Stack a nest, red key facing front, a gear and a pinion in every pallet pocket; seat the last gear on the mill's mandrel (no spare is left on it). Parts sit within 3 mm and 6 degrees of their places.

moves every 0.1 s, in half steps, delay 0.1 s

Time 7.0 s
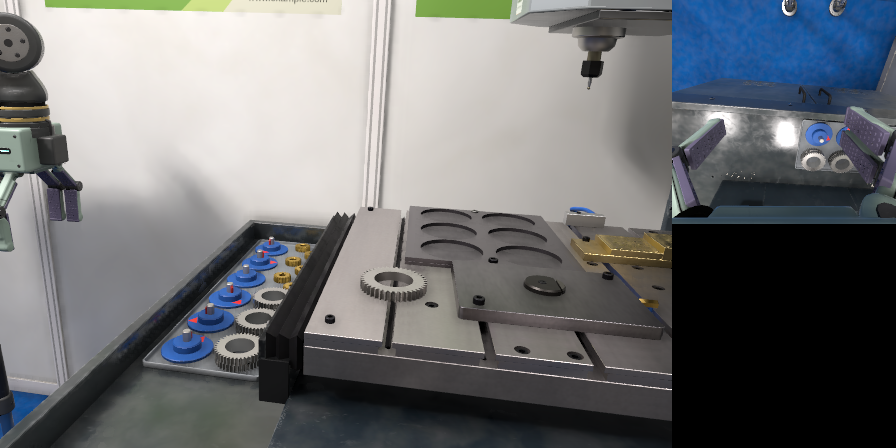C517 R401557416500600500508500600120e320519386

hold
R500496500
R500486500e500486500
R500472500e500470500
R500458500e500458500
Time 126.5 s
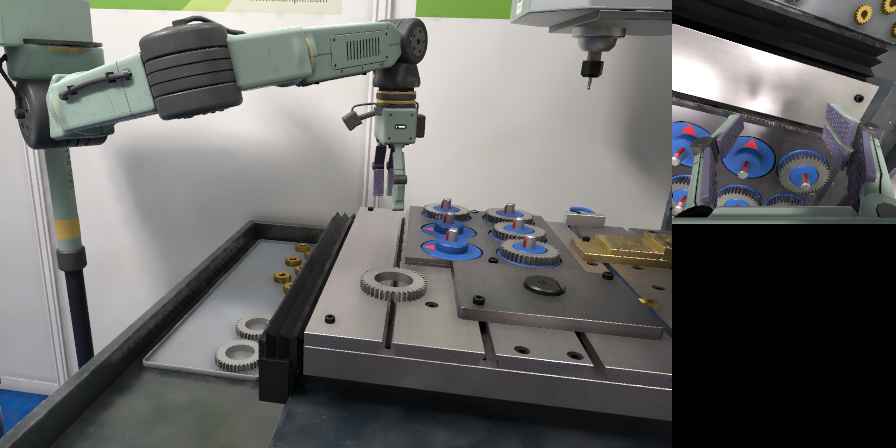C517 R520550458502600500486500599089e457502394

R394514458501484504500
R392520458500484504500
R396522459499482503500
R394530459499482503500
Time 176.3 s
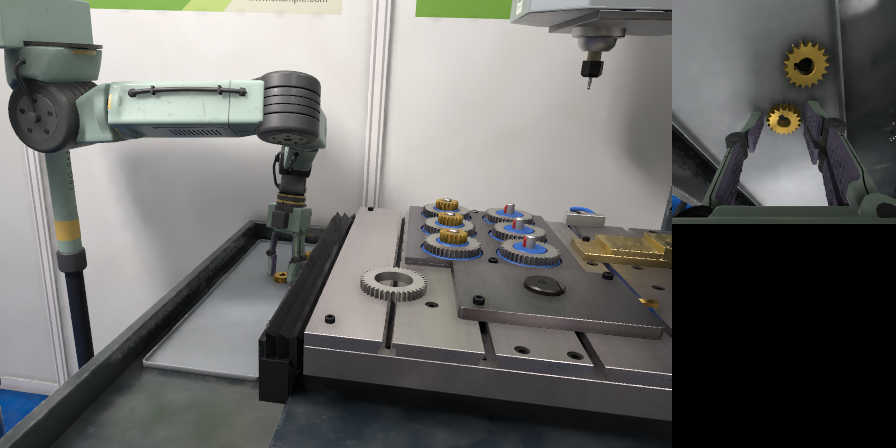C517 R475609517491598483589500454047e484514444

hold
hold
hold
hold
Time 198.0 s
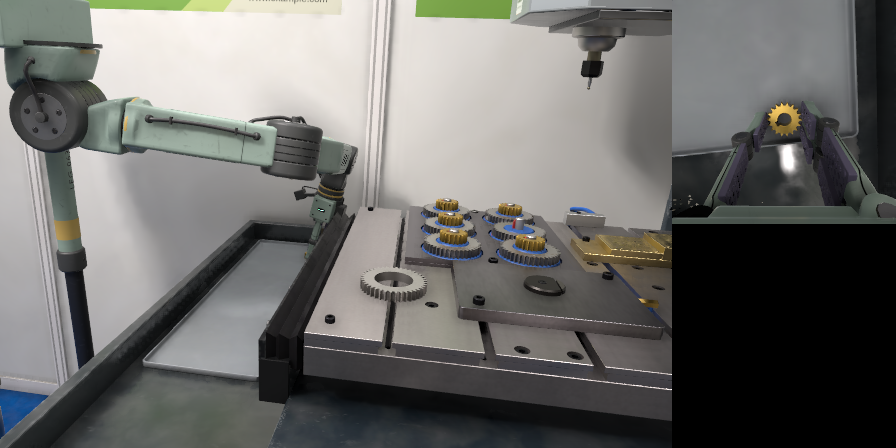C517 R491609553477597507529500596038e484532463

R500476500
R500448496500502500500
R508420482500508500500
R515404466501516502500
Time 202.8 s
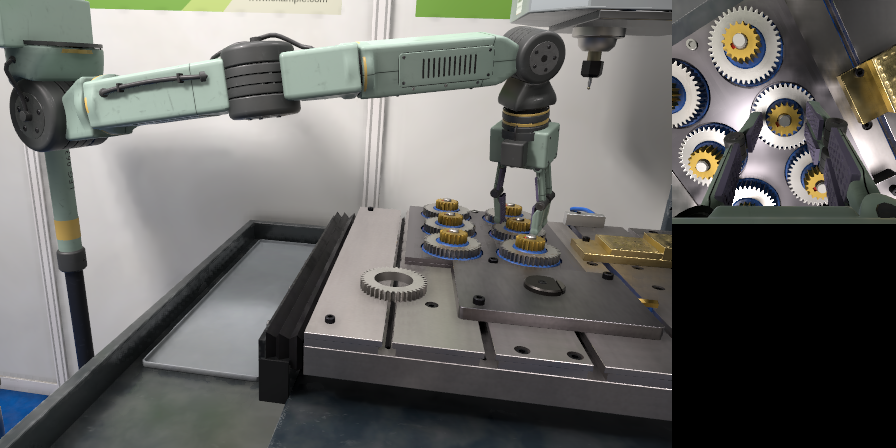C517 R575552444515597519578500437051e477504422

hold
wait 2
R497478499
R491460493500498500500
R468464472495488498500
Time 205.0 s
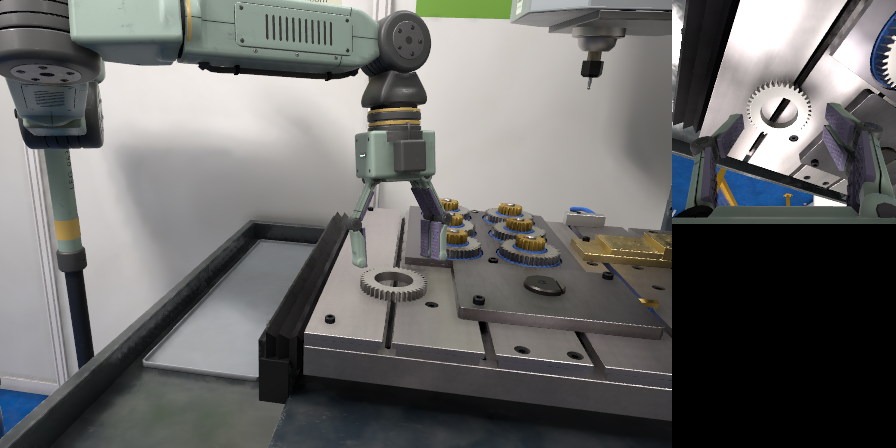C517 R521552398507598482593499536089e432492379

hold
R499502498
R495512493
R494524490
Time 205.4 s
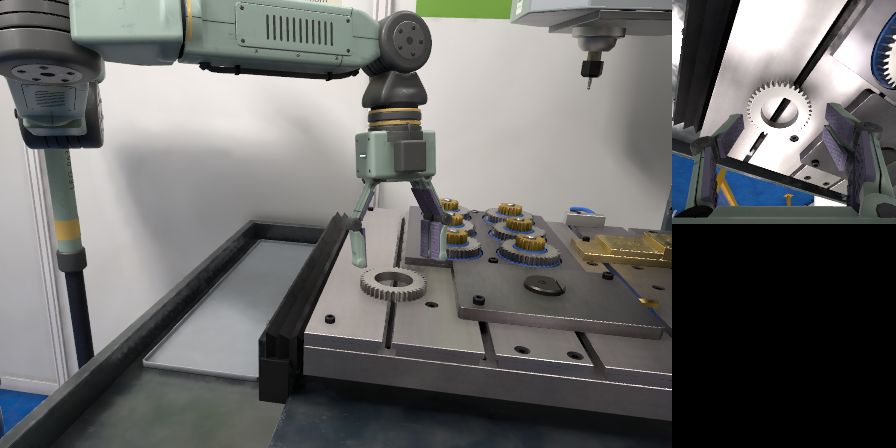C517 R521553398507598482593500536089e432492379

R495528491
R499524496
R500516500
R501508502
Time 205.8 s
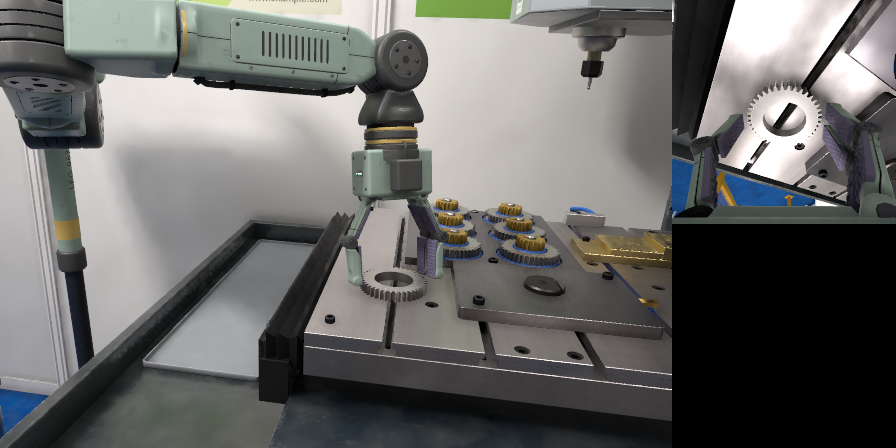C517 R520558397507598482594500535089e431494377

hold
hold
R500500500500500500480
hold
hold
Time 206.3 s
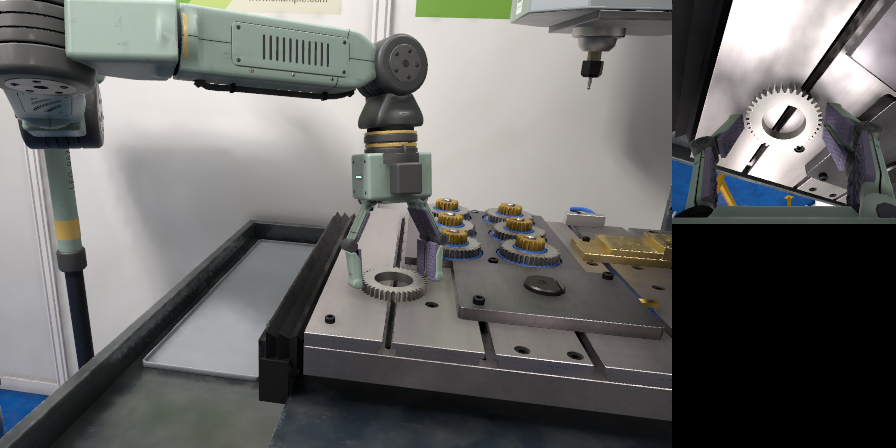C517 R520559397507598482594500535089e431495377

hold
hold
hold
hold
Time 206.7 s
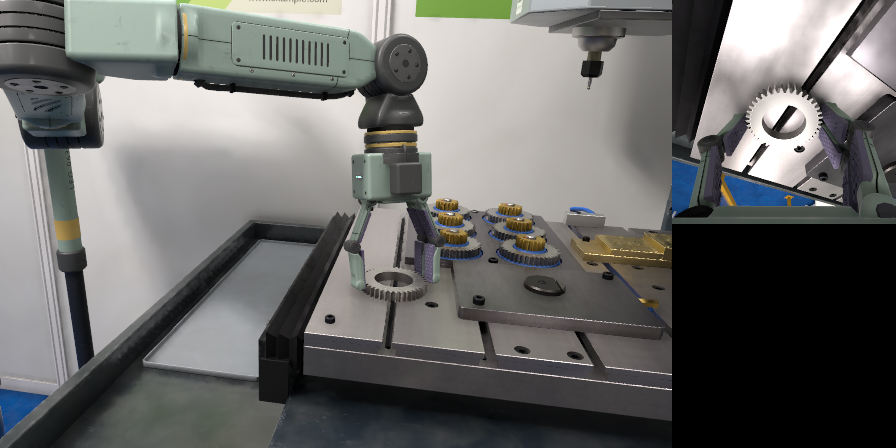C517 R520559397507598482594500535081e431495377

hold
R502482499
R510464498500498500500
R539460496500490500500
R570468492500478500500
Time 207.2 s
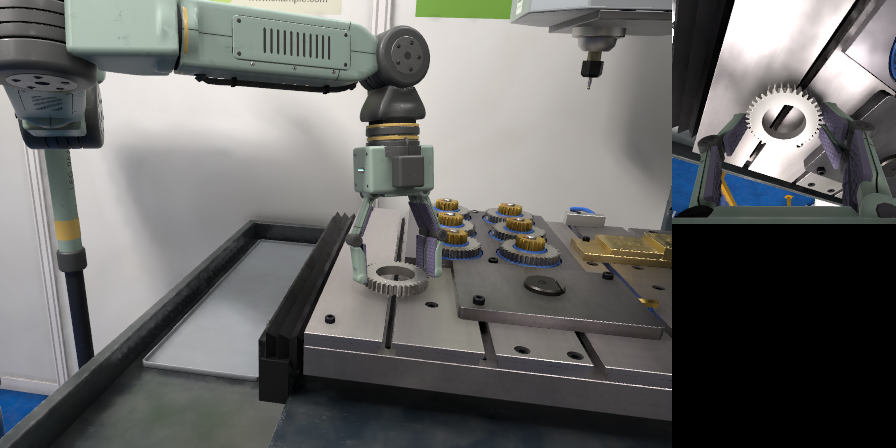C517 R521555396507598482593500536081e432493378

R591484491500470500500
R599492490499464498500
R599496490497462497500
R600498487497460497500
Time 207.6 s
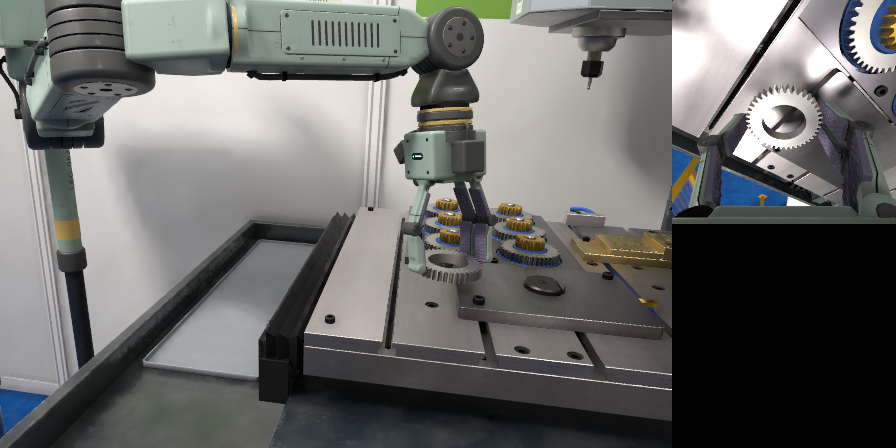C517 R539551395509598485584500554081e445496385

R598498488499462496500
R586498490499468496500
R570496492499478496500
R549498494497488497500
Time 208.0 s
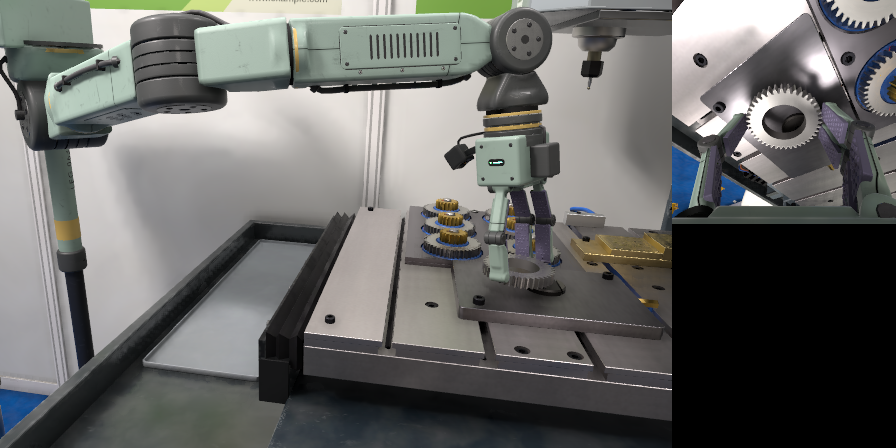C517 R559551393514598488567499574081e460501397

R524498495
hold
hold
R500498500
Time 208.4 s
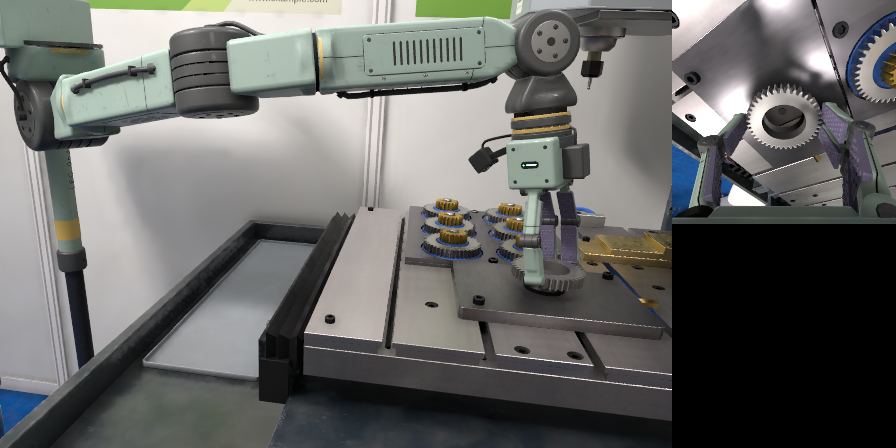C517 R565551392516598488563500578081e466502403

hold
R500506500501500502500
R498512501
R498518501
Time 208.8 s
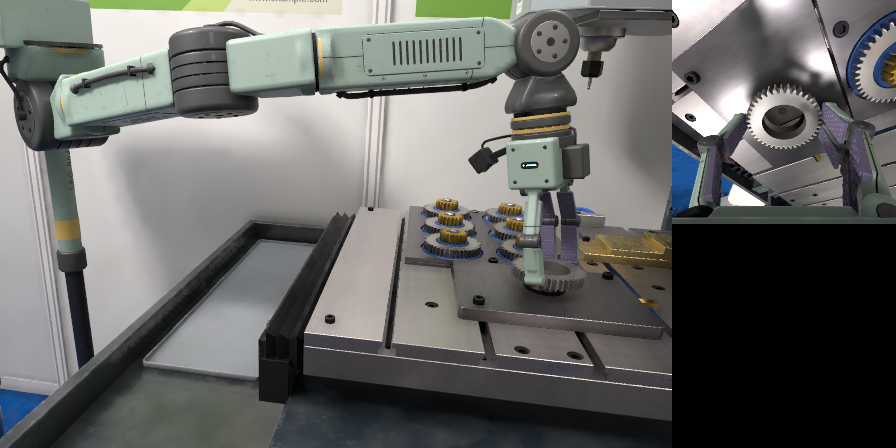C517 R565552392515598488563500578081e466503404

R498516501
R500508500
hold
hold
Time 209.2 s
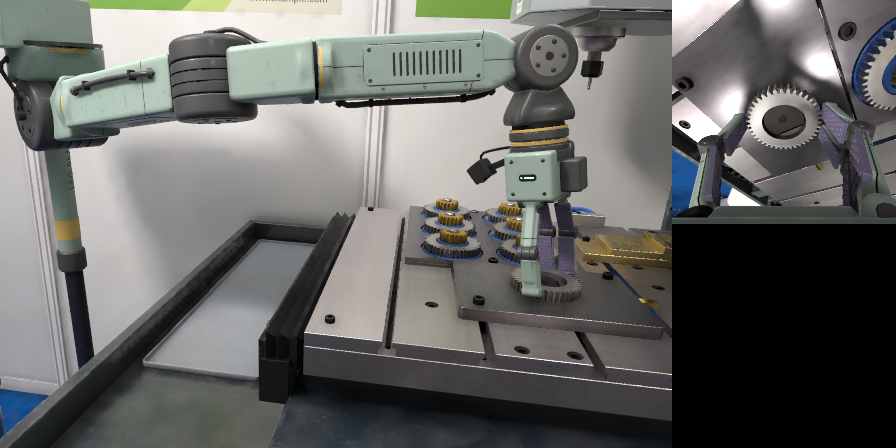C517 R565555392515598488563500578081e466504403

R500500500500500500510
R500500500500500500508
hold
hold
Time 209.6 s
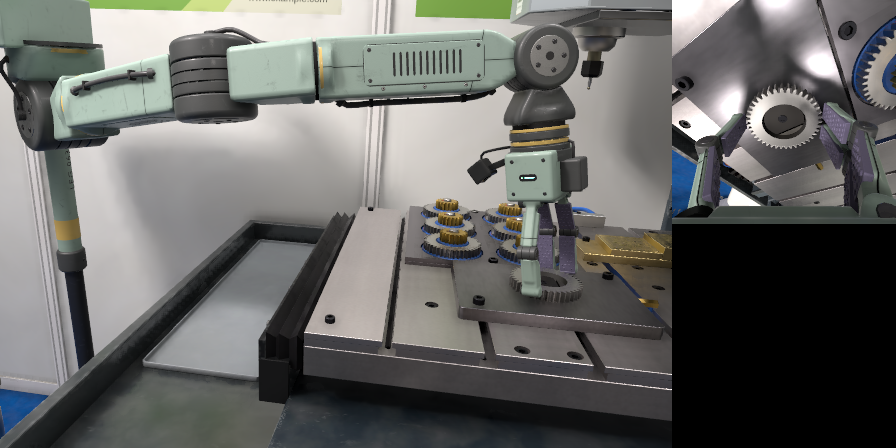C517 R565555392515598488563500578087e466504403

hold
hold
R498478501
R497456508
R488442537503498501500
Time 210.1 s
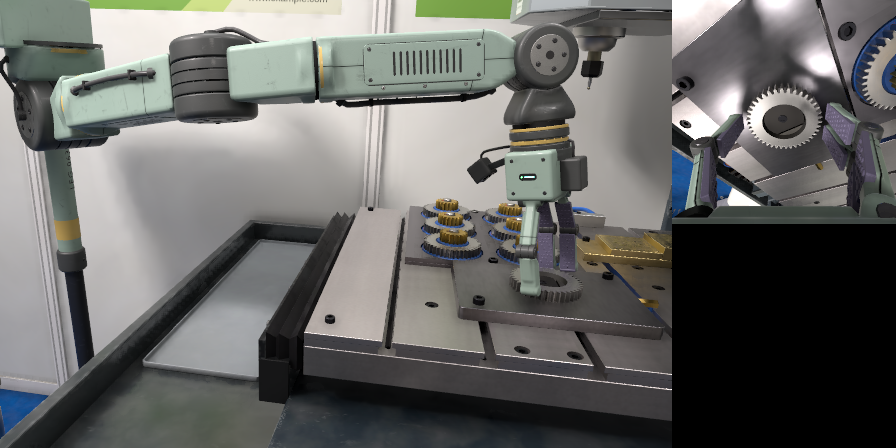C517 R565553392515598488563500578089e466503403

R478440566504494505531
R472446584503490507500
R469452587504488509500
R468454594505488509500
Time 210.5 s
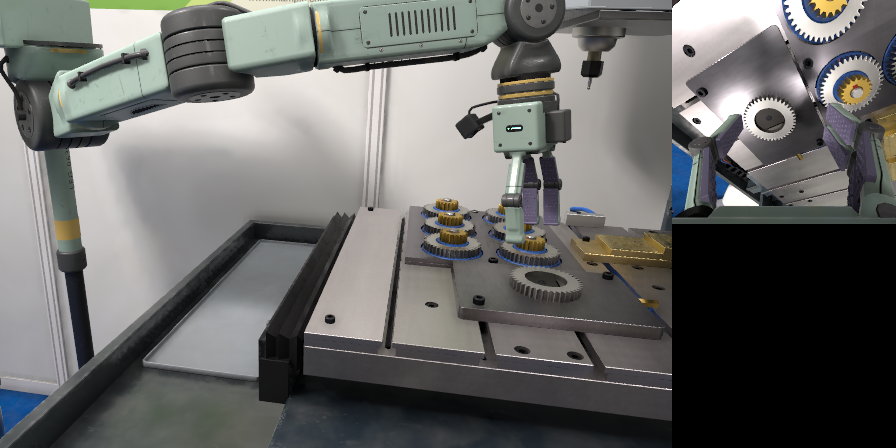C517 R561542403513599490560500580093e464496404

R466454595505488509500
R467454592506486510500
R468454594506486510500
R470456595505488509500
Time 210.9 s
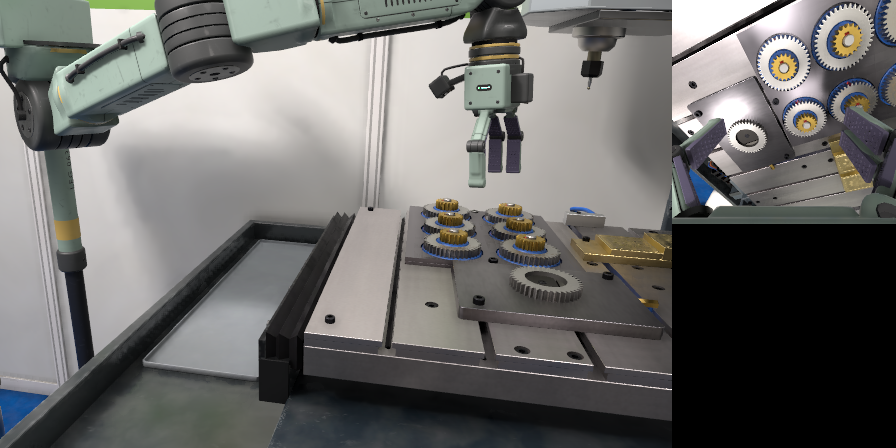C517 R554532423508600494552501586120e463490406

R468456596505488509500
R469456591505488509500
R471458586505490509500
R478470564504494505500
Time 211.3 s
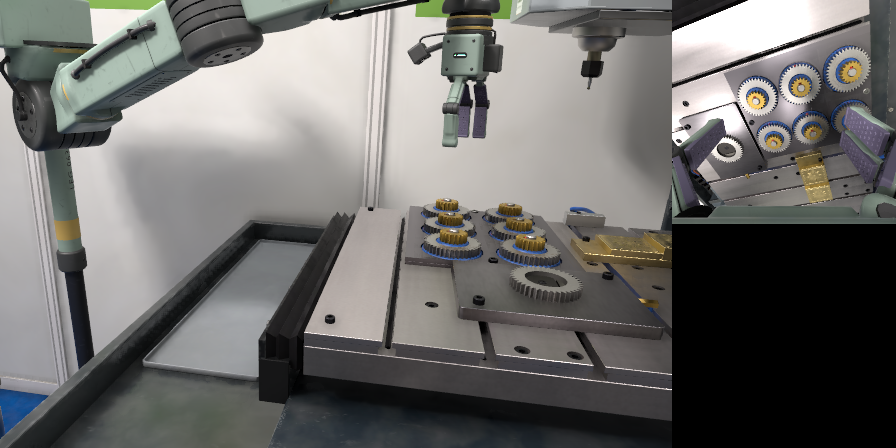C517 R547522443503600498544501590120e465486411

R483478545503496503500
R492488524
hold
hold
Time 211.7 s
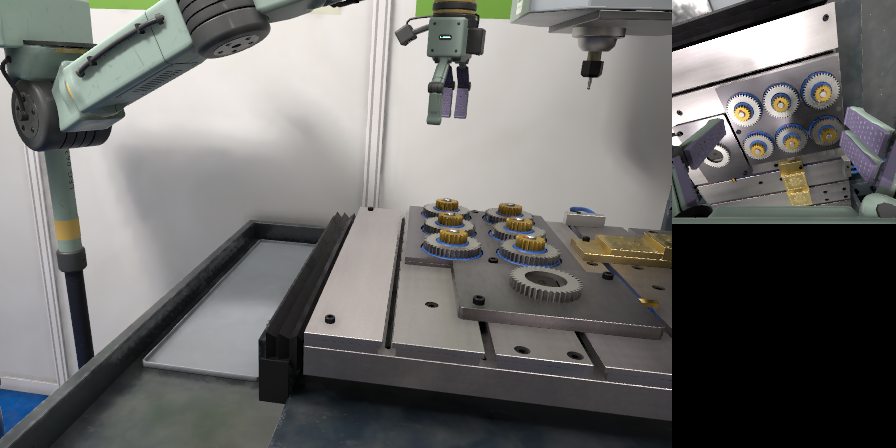C517 R543517454500600500541500591120e466483415

R499502498
hold
hold
hold
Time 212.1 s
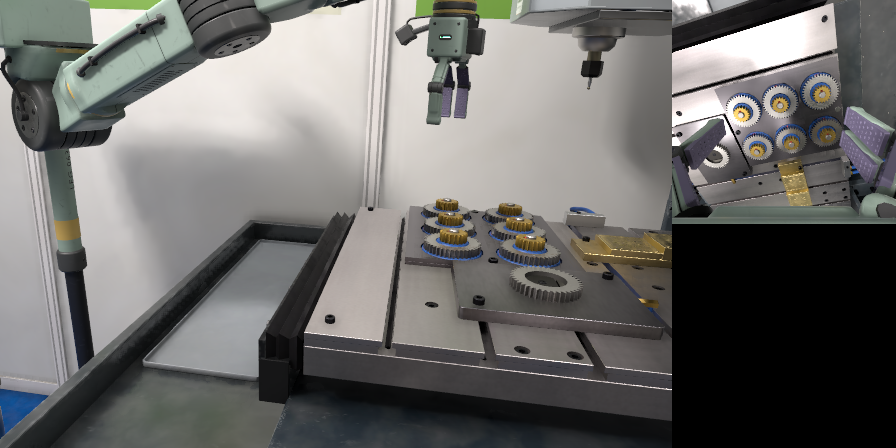C517 R543517454500600500541500591120e466483415

hold
hold
hold
hold
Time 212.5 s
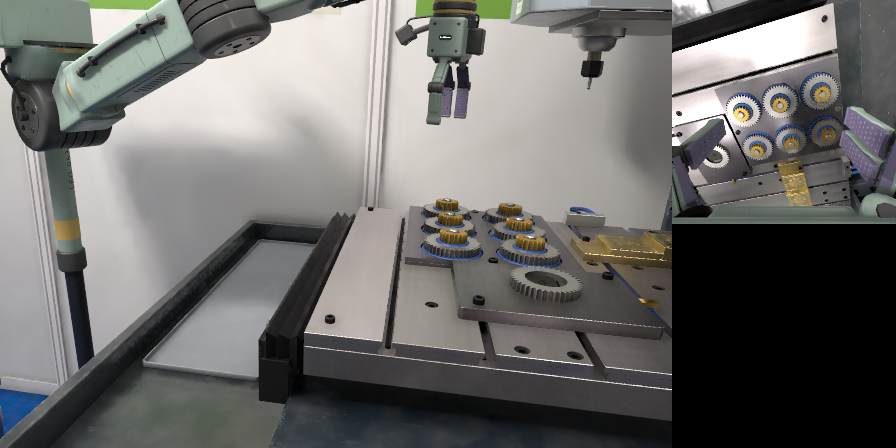C517 R543517454500600500541500591120e466483415

hold
hold
hold
hold
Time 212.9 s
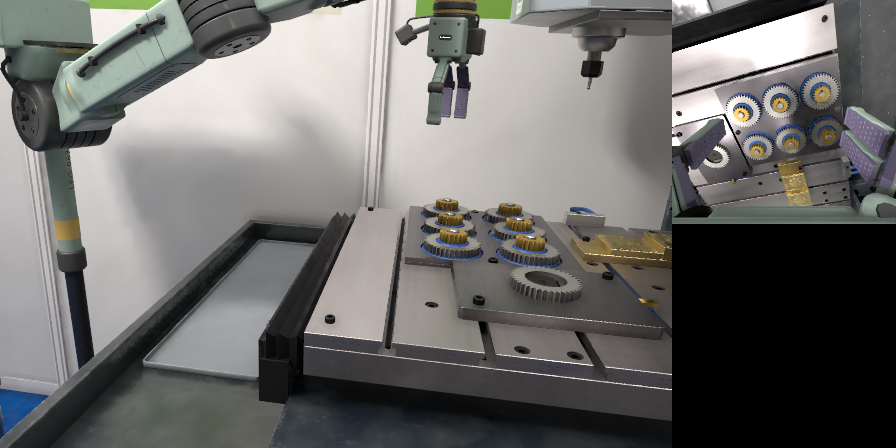C517 R543517454500600500541500591120e466483415

done
